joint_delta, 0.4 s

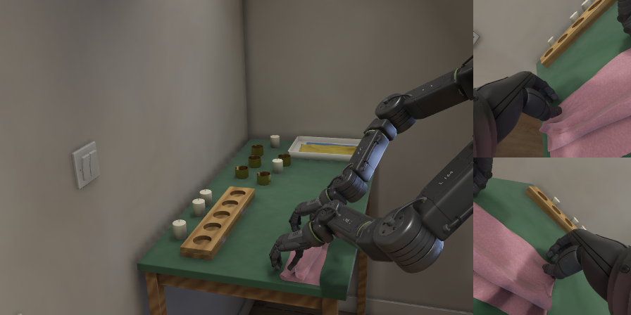R joints 59 27 -103 89 4 -61 100, 546 -73 18, 21 0 -98, 98 0 21, 14, tips 13 26 104, 17 52 105, 3 53 105, -11 53 103, -23 55 92. L joints 42 31 -79 90 -1 -58 81, 552 103 20, 21 0 -98, -98 1 -21, 14, tips 12 -26 105, 17 -52 105, 3 -53 105, -11 -53 102, -24 -55 91. Torso joints 865. Base. Camera 272 1240 749, 31 -89 -35, -95 -31 -5

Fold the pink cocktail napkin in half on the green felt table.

R497497500493497504501501t500500500i500500499m500500500r500500500l500500500 L499500500499499501501500t500500499i500500499m500500500r500500500l500500500 B500500500
